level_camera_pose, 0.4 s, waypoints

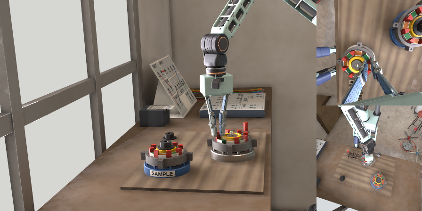R 172 394 1459, 0 100 0, -99 0 -14, 13. Base. Camera 495, -1 20 98, 100 6 0
R543598615500600500401500486013 B500500500

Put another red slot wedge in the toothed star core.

R543598615500600500401500486028
